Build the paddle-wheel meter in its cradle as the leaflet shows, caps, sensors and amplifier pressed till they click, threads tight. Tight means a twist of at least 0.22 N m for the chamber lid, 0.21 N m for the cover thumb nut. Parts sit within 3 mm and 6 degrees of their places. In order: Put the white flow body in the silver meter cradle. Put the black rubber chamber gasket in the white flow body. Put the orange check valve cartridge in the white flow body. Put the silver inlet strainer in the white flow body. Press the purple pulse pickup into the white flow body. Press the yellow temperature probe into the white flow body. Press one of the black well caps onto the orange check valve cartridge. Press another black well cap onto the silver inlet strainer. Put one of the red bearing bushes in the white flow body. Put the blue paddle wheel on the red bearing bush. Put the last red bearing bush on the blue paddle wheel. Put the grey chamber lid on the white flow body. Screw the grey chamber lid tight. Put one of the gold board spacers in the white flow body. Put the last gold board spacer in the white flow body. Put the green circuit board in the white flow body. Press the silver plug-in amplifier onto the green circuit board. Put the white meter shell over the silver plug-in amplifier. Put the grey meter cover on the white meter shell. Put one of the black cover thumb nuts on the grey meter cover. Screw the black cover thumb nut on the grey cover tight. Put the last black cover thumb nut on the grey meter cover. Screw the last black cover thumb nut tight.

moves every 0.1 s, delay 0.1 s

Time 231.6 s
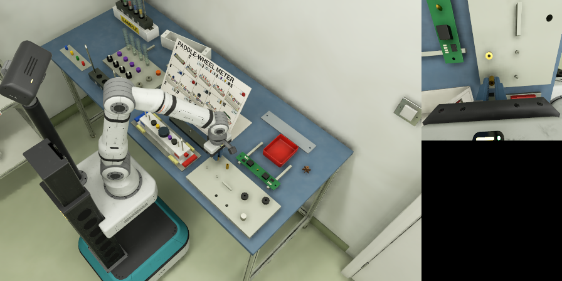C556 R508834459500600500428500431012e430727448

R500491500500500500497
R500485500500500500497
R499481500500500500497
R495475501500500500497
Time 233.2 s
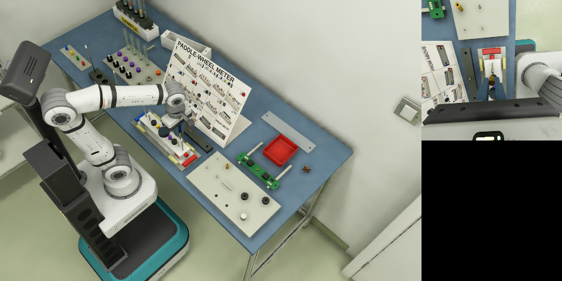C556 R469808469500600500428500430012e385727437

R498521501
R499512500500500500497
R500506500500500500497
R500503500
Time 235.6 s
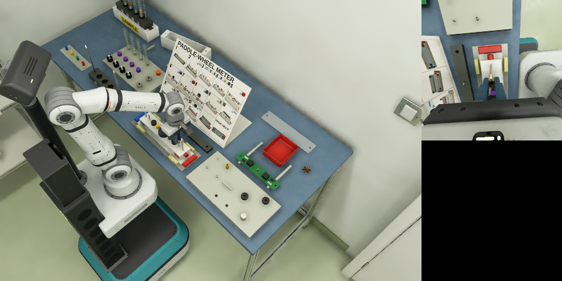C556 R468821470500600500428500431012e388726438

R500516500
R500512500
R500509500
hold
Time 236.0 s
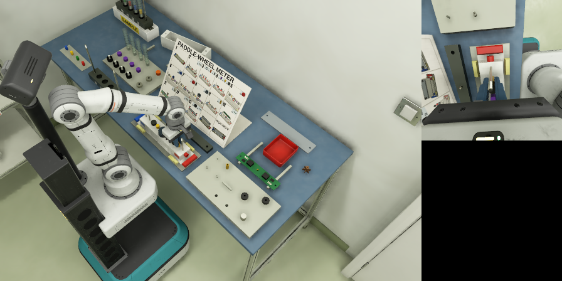C556 R468827470500600500428500431012e391725439

hold
hold
R500500500500500500514
R500500500500500500508
hold
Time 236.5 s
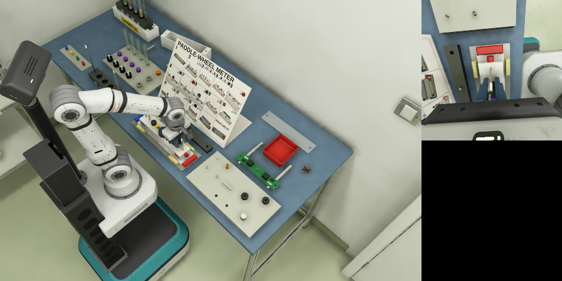C556 R468827470500600500428500431014e392725439

hold
hold
hold
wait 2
R500492500
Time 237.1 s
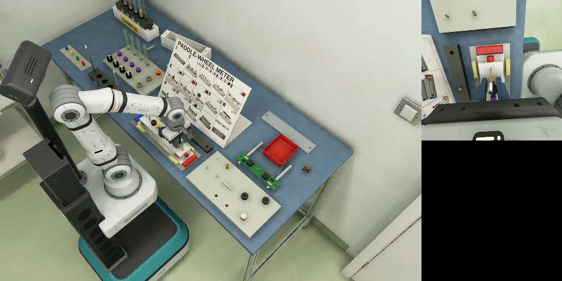C556 R468828470500600500428500431020e392725439

R500482500
R502467499
R505457497
R513452494
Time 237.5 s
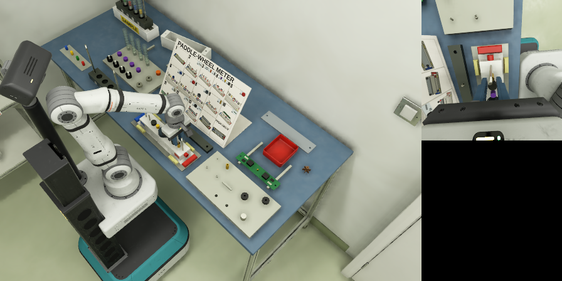C556 R468820470500600500428500431020e388726438

R522454490500500500505
R535466485
R545482481
R550499479
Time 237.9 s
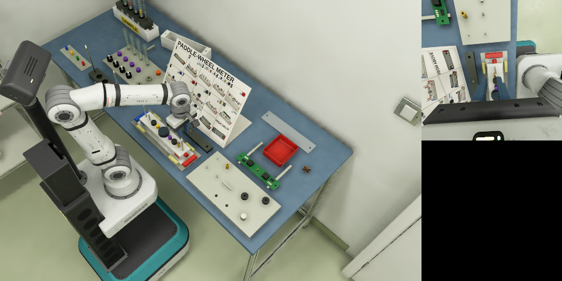C556 R477802466500600500428500430025e389726440

R550511478
R548521479
R547528480
R545533481
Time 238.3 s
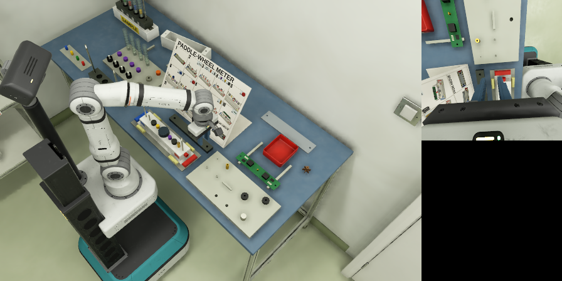C556 R497805457499600501428500431025e408724445

R541535482
R534536485
R527534489
R517526493
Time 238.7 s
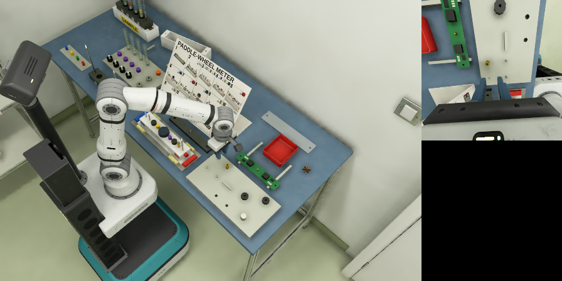C556 R513819450499600500428500431025e427726446

R509517496
R503509498
R501505500
hold
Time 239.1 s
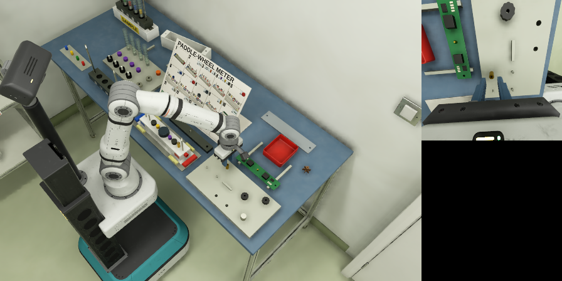C556 R518827448500600500428500431025e435728446

hold
R500500500
hold
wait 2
R500505500
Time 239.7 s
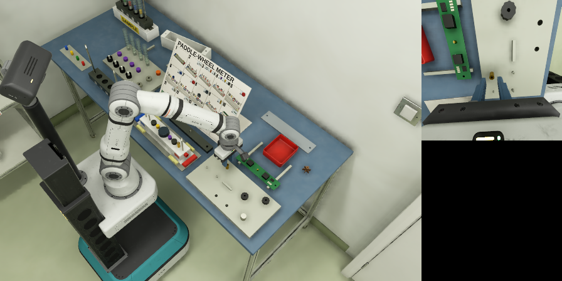C556 R518827449500600500428500431025e435728446

R500510499
R500515499
R500515500
R500512500
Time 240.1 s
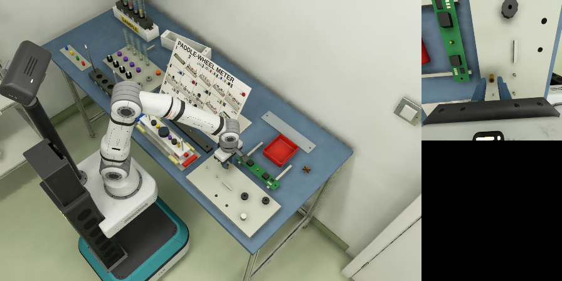C556 R518832448500600500428500431025e436728446

R500507500
hold
hold
R500499500500501500484
hold
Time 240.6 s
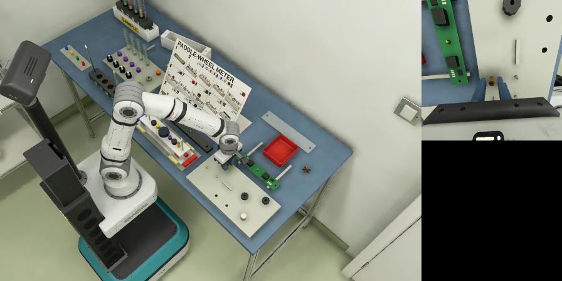C556 R518834448500600500428500431025e438729446

R500500500500500500500
hold
hold
hold
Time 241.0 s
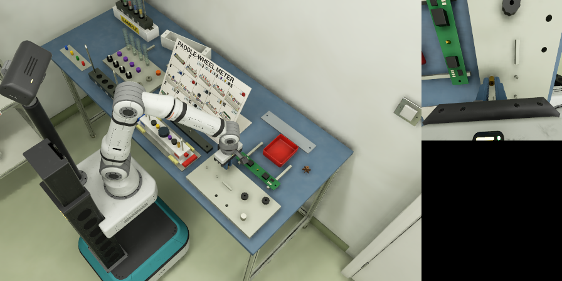C556 R518834448500600500428500431012e438729446

R500500500500500500497
R500500500500500500497
R500500500500500500497
R500500500500500500505
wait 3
R500494500
R500487500
R499481501
R495479503
R483478511
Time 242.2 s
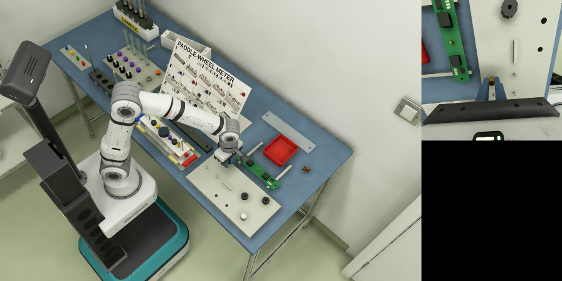C556 R518830448500600500428500431012e436728446

R470477520
R460479527
R457483530
R455486531
